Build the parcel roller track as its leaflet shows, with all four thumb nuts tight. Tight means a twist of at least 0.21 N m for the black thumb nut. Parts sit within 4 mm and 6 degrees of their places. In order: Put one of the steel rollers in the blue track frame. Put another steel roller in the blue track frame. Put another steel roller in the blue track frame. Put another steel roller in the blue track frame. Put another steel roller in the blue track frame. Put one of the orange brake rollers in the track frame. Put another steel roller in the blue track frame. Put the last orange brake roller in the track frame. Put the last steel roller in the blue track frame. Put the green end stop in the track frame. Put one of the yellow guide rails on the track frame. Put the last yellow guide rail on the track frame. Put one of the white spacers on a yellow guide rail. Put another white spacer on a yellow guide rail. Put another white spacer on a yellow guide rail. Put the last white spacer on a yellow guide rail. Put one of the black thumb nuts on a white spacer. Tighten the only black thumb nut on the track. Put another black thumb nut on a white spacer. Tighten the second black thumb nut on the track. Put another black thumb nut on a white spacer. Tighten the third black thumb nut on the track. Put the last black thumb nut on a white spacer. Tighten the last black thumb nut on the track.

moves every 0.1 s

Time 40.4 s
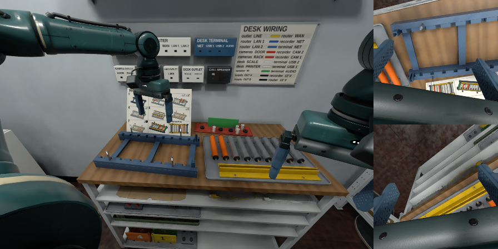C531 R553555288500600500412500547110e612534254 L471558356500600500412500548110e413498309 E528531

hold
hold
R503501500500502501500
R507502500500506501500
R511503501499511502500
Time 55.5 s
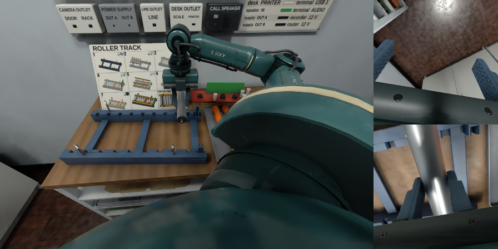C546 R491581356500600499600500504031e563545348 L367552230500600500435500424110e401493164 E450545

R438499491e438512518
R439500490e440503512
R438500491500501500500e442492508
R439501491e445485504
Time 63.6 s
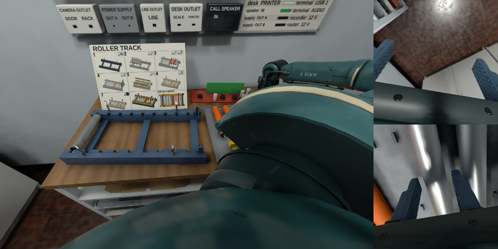C546 R575607368500600500600500508043e605529303 L367552230500600500435500424110e401493164 E450545

R500509500
R500503500
hold
R500500500500500500476
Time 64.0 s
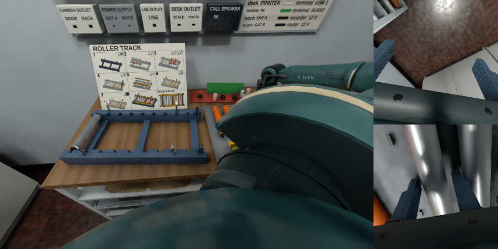C546 R575610368500600500600500508043e604529304 L367552230500600500435500424110e401493164 E450545

hold
hold
hold
hold
hold
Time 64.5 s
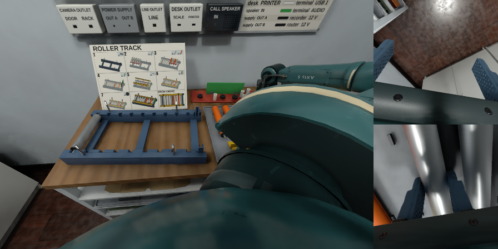C546 R575610368500600500600500508031e604529304 L367552230500600500435500424110e401493164 E450545

R500491500
R500480500
R499466500
R497454499e503497490
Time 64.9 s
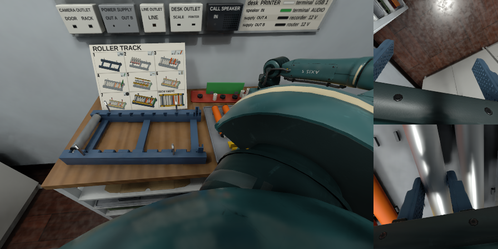C546 R575602368500600500600500508031e605527301 L367552230500600500435500424110e401493164 E450545

R487449498
R474451496500501501500
R457465494
R445482492
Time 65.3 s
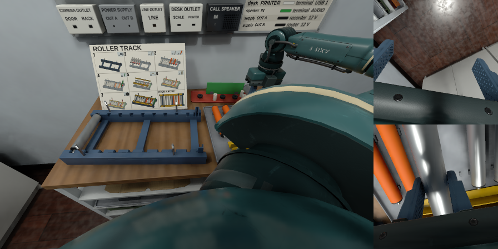C546 R564582366500600500600500507031e604525302 L367552230500600500435500424110e401493164 E450545

R439494491500500500500e489506530
R439498490500501500500e485509535
R438500490e479509540
R439501491e475512542
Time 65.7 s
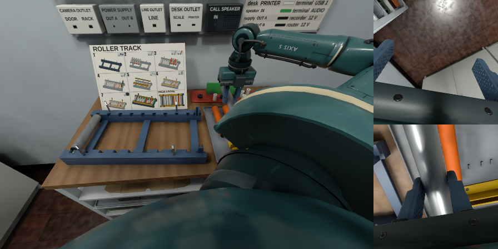C546 R537581362500600500600500506031e598528317 L367552230500600500435500424110e401493164 E450545

R438500491500501500500e469517545
R439500490
R438500490
R438500491500501501500
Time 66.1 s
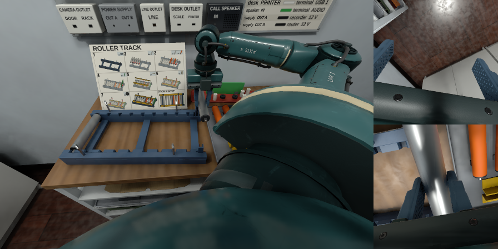C546 R510581358501600500600499505031e581536337 L367552230500600500435500424110e401493164 E450545

R438500490
R439500490e442517530
R438500491500501500500e438513525
R439499491
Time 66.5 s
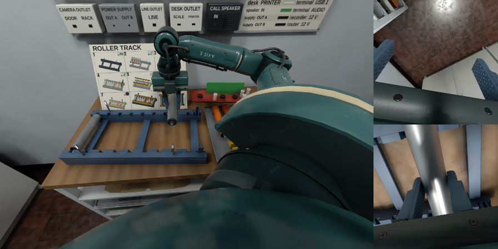C546 R483581353501600500600499504031e555544351 L367552230500600500435500424110e401493164 E450545

R439499490
R439499489e441498507
R439500490500501501500e441496501
R437499491e440497496
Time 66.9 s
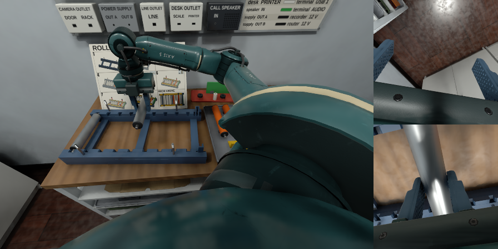C546 R456581349501600500600499503031e528546354 L367552230500600500435500424110e401493164 E450545

R437501490e440497491
R439501491501501501500
R439500490
R442501490500500501500
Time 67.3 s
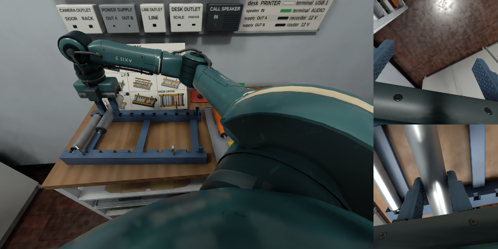C546 R429582344501600500600499501031e501544348 L367552230500600500435500424110e401493164 E450545

R452510492497500501500
R466519495494500501500
R483522499493500501500
R495519501494500501500
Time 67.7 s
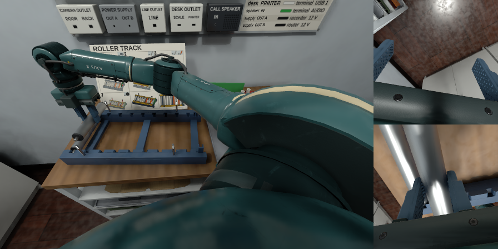C546 R413589342501600493600499501031e487545340 L367552230500600500435500424110e401493164 E450545

R500510501
R501503501
hold
hold
hold
